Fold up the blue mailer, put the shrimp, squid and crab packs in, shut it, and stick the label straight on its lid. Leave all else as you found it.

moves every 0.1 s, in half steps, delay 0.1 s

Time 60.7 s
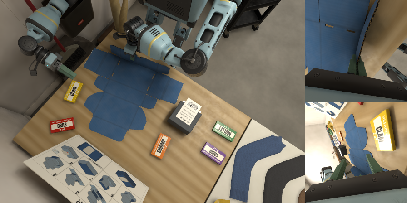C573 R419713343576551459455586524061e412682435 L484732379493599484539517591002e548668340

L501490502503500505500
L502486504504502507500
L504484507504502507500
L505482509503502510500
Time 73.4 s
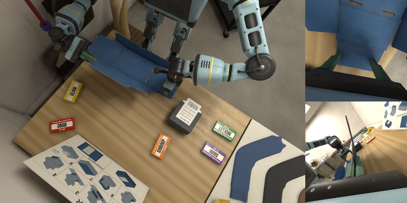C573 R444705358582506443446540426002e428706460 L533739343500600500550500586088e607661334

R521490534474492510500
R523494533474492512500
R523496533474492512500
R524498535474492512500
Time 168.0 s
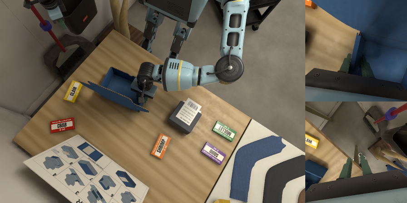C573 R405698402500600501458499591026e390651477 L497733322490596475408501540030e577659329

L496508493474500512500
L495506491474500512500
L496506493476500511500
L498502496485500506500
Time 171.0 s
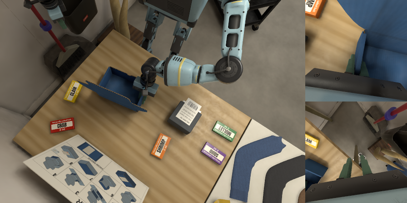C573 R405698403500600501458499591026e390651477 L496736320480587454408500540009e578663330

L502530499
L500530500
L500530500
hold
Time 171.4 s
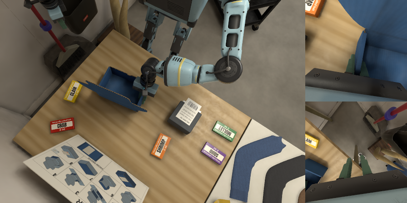C573 R405698403500600501458499591026e390651477 L496736320481587454408501540009e578663331

hold
hold
hold
L501530497497500499490
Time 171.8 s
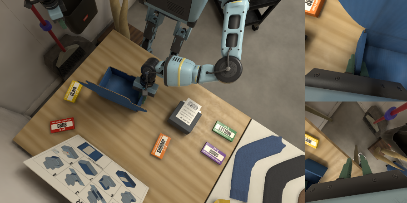C573 R405698403500600501458499591026e390652477 L496736320481587455408501540009e578664331

L502530499496500497500
L503530496495500496500
L504532498494500494500
hold
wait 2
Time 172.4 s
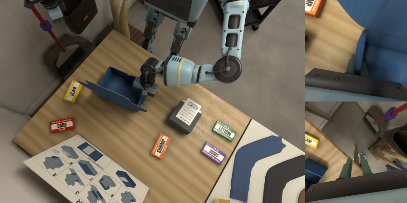C573 R405698403500600501458499591026e390652477 L496736320482587454409502540009e578663331

L504524498496498497527
L502518499497498499500e494504501
L499510498496500502500
L499502498496500505500
L501496497
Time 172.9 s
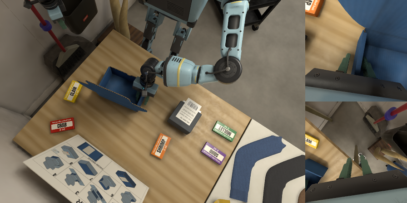C573 R405698402500600501458499591026e390652477 L496736320481587455409501541036e578663330

L502494499
L501490502
L500490504
hold
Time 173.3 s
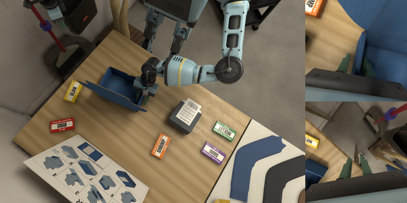C573 R405698402500600501458499591026e390651477 L496734320480586454408500540036e579662330

hold
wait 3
L500504500
hold
hold
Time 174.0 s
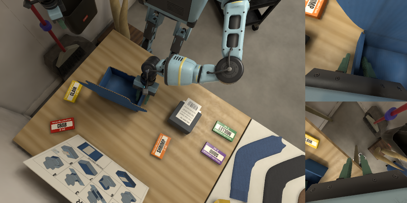C573 R405698402500600501458499591026e390651477 L496734320480586454408500540036e579662330

L501502502
hold
L501500502502500499500
L501484502511500494500
L502466504519500492500
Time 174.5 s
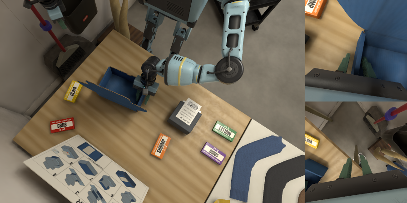C573 R405698402500600501458499591026e390651477 L497734321480587454408500540036e579662330

L504456507522500490500
L505456509524500489500e497462490
L504456507524500489500
L504456507524500489500
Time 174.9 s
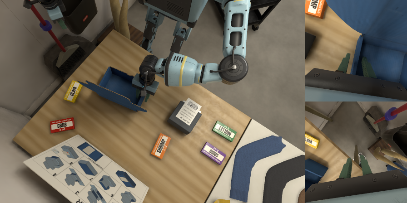C573 R405698402500600501458499591026e390651477 L497726322486594468408500540036e579656328

L502456508524500489500
L504452507522500490500
L520442507519500492500
L539434504511500496500
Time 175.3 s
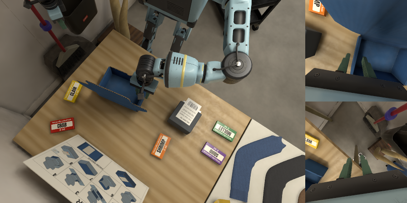C573 R405698402500600501458499591026e390651477 L498716323493599484409500541036e578650327

L555430504507502496500e552458494
L567426502507502496500
L573430501507502496500
L577436499507502496500
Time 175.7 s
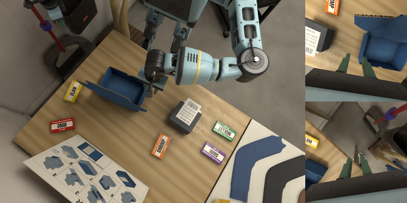C573 R405698402500600501458499591026e390651477 L511698324496600492409500542036e592640326

L576444497507502496500
L573454496507502496500
L565468494507502496500
L555478493507500496500
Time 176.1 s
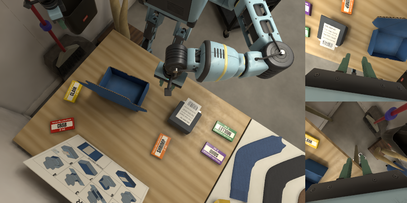C573 R405698402500600501458499591026e390651478 L525688323498600496410500543036e604636328

L531490494505500497500
L510496497
hold
L500500500
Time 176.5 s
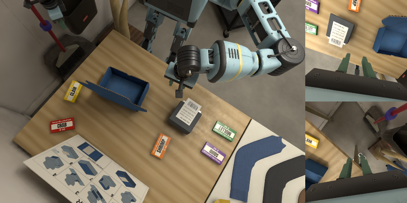C573 R405698402500600501458499591026e390651478 L533685322500600500410500543036e610635330

R500502500 L500504500
R501516502502500499500e500520496 L500516500502500499500e497524495
R501534502e497546495 L500534500e494562489
R501550502504500498500e496566493 L501552502504500498500e494594485
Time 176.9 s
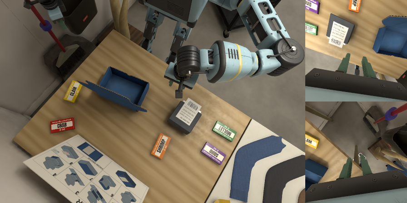C573 R405699402500600502458499591026e390653477 L533686322500600500410500543036e610637330

R500552500e495568496 L500552500e495598487
R500552500e496566497 L500552500e494592489
R498546501e497560499 L500546500e495582491
R498540501e497554499 L500540500e493572492
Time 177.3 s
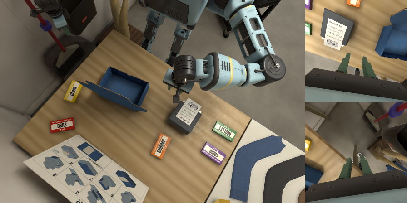C573 R405711403501600503458497591026e389667476 L533698322501600502410500543036e609658327

R500536500498500501500e497552499 L498536501e493568492
R499534498e498552496 L498534501498500501500e492566493
R499536498e498552496 L500534500e491568496
R499528498498500501500e498550496 L500528500497500499500e490564494
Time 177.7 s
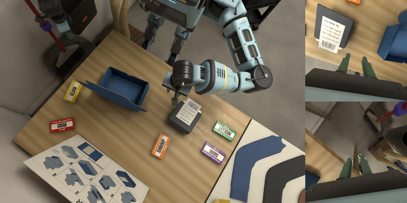C573 R405721403501600503458498591026e389682476 L533707322500600501410500543036e607677325

Re500542496 L500516500497500499500e488552495
R500502500 L500502500498500501500
hold
L500502500
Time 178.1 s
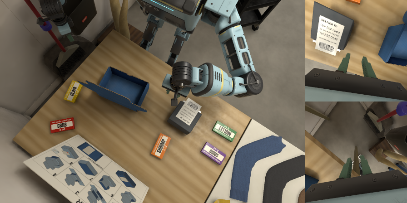C573 R405723402500600502458499591026e389687475 L533710322500600499410500543036e605683325

hold
hold
B504502505
B514506519
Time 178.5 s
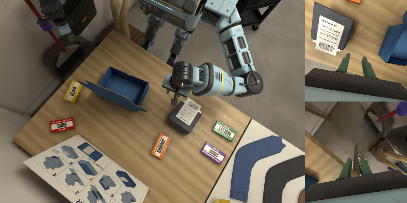C573 R405723402500600502458498591026e389687475 L533710322500600499410500543036e605683325

B527513538
B536518551
B539519554
B533516546
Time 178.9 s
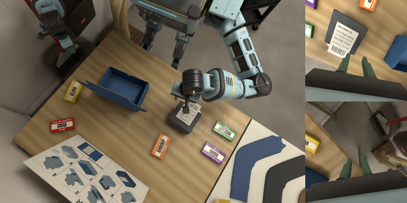C573 R410723374500600502447499585026e386687439 L547710310500600499405500532036e621683321

B522511530
B508504512
hold
hold
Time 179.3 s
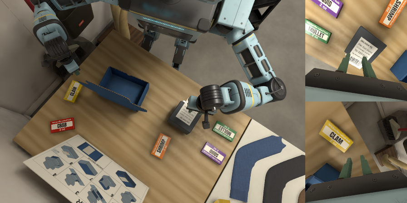C573 R416723356500600503441498581026e386687424 L557710302500600500403500525036e628683319

hold
hold
hold
hold
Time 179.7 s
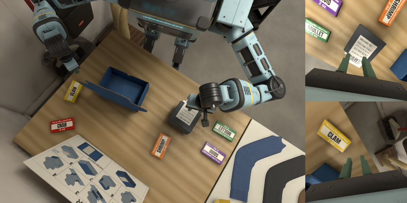C573 R416723357500600502441498581026e386687425 L557710303500600500403500525036e628683320

L482498483500502500540e486484488
L465496461500506500540e471466476
L453496444500508500540e459458469
L447496439500506500532e452458469
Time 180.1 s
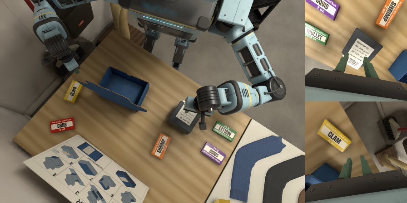C573 R416723357500600502441498581026e386687425 L552710297500600500404500528059e622677315

L440498437500506500500e444456469
L437502434498506501500
L437510434498506501500
L438516436500506500500e426496479
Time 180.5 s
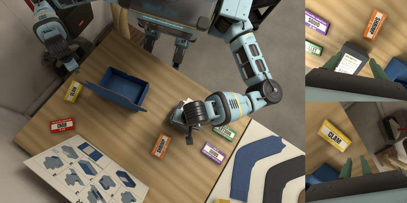C573 R416723357500600502441498581026e386687425 L539710283500600500405500532083e608672309

L441522441498506501500
L446530448498508501500
L453536456498508501500
L463542463498506501500
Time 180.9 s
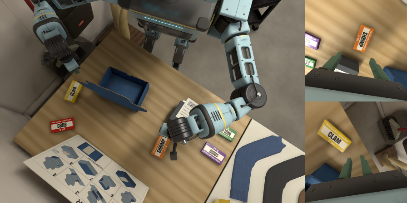C573 R416723357500600502441498581026e386687425 L528714273500600500407500536083e597672307

L473546475500506500500
L480548483500506500500
L489546491499506503500
L496540495498506501500
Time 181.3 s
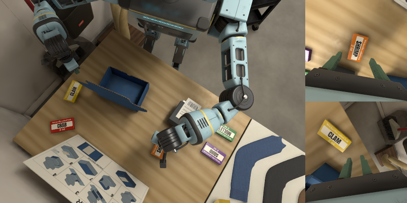C573 R416723357500600502441498581026e386687425 L522723267501600500409500541083e588675307

L499524498
L498508501
hold
hold
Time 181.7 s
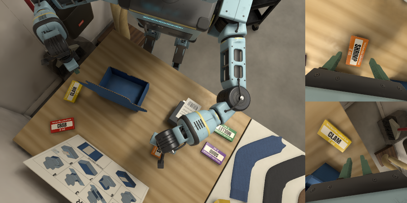C573 R416723357500600502441498581026e386687425 L521729266500600500410500543083e587678307

hold
hold
L500498500
hold
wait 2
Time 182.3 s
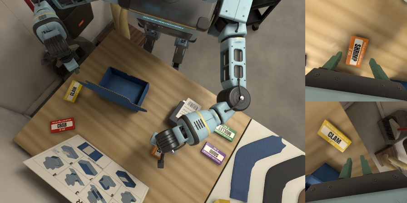C573 R416723357500600502441498581026e386687425 L521729266500600500410500543083e587678307

L502518499
L502538499e501512502
L500548500
L499542498
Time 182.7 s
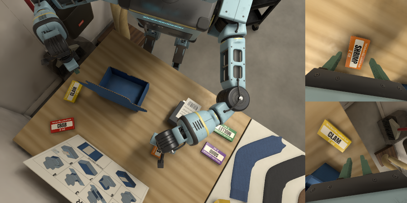C573 R416723357500600502441498581026e386687425 L521734266500600500410501543083e587679307

L500526500
hold
L498500501
hold
L500500500500500500495
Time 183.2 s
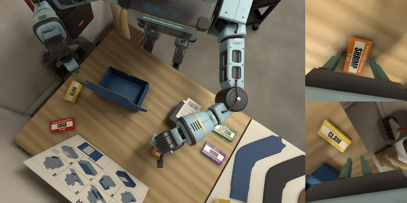C573 R416723357500600502441498581026e386687425 L521738266500600500410501543083e586682308

hold
L500500500500500500495
hold
L500500500500500500495
